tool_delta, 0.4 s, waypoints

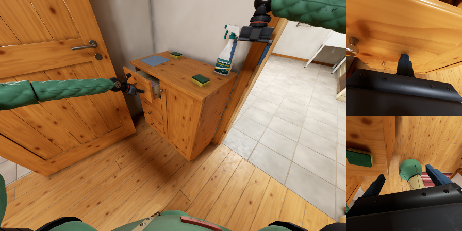R 329 189 557, -8 98 -20, 89 -2 -46, 110. L -236 489 765, 63 58 52, 65 -3 -76, 0. Camera 1218, 0 70 72, 100 0 0

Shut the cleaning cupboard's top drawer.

R499500500500500500500 L528498537500500500500
